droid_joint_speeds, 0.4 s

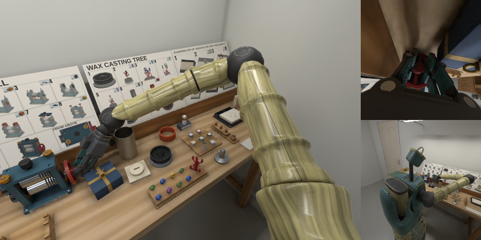R joints 111 29 60 108 -39 -32 126, 664 121 48, -12 68 -72, -99 -16 1, 25. Torso joints 552. Base. Head -26 35. Camera 130 -39 567, 73 -35 -58, -44 -90 0

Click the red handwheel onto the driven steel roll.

[0.00, 0.03, -0.01, 0.01, 0.01, -0.01, -0.02, 0.89, 0.000, 0.000, 0.000, 0.000, 0.00, 0.00]
